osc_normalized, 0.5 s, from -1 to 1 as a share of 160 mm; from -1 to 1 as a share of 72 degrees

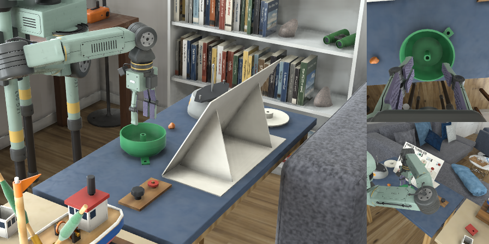R 527 -24 116, 0 -1 -100, -8 -100 1, 57. Base. Camera 1509 -1378 862, -48 77 -42, 85 53 1

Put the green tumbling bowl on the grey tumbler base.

[0.010, 0.017, -0.064, -0.003, -0.002, -0.005, 0.24, 0.000, 0.000, 0.000]
